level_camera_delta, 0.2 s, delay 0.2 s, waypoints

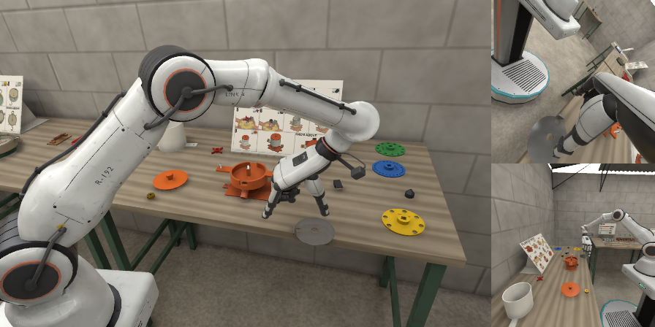R 89 556 651, 0 99 11, -100 0 2, 97, tips 22 -16 175, 22 143 178, 9 62 106, -14 57 94, -30 55 85. Base. Camera 627, -4 52 86, 100 7 0

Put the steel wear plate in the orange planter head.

R500504500500500500484t500514501i500493500m500500500r500500500l500500499
